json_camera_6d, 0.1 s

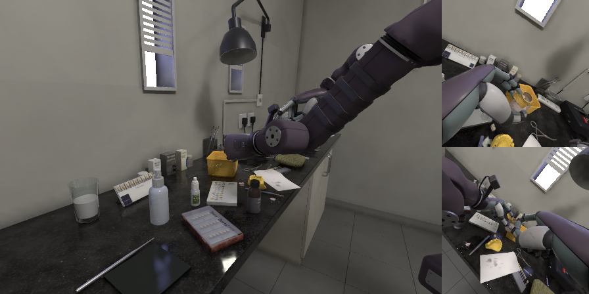R 231 -45 682, -25 94 24, -94 -30 17, 0, tips 35 89 106, 29 118 140, 5 31 67, -9 30 61, -21 30 56. L 61 3 724, 11 20 97, 99 5 -12, 30, tips 14 -13 140, 25 -58 141, 7 -58 141, -9 -36 58, -23 -35 52. Camera 1055, 2 -97 -23
{"right": {"position": [0.231, -0.045, 0.682], "rotation": [-0.229, 0.182, -0.956, -0.940, -0.296, 0.169], "gripper": 0.000, "thumb": [0.035, 0.089, 0.106], "index": [0.029, 0.118, 0.140], "middle": [0.005, 0.031, 0.067], "ring": [-0.009, 0.030, 0.061], "little": [-0.021, 0.030, 0.056]}, "left": {"position": [0.061, 0.003, 0.724], "rotation": [0.074, -0.978, 0.196, 0.991, 0.050, -0.123], "gripper": 0.030, "thumb": [0.014, -0.013, 0.140], "index": [0.025, -0.058, 0.141], "middle": [0.007, -0.058, 0.141], "ring": [-0.009, -0.036, 0.058], "little": [-0.023, -0.035, 0.052]}}

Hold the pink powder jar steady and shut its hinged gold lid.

{"right": {"position": [0.190, -0.033, 0.661], "rotation": [-0.225, 0.166, -0.960, -0.939, -0.299, 0.168], "gripper": 0.000, "thumb": [0.035, 0.089, 0.106], "index": [0.029, 0.117, 0.140], "middle": [0.005, 0.031, 0.068], "ring": [-0.009, 0.030, 0.061], "little": [-0.021, 0.030, 0.056]}, "left": {"position": [0.099, 0.014, 0.726], "rotation": [0.155, -0.973, 0.170, 0.940, 0.093, -0.327], "gripper": 0.015, "thumb": [0.017, -0.045, 0.133], "index": [0.021, -0.042, 0.134], "middle": [0.006, -0.044, 0.134], "ring": [-0.009, -0.036, 0.058], "little": [-0.023, -0.035, 0.052]}}
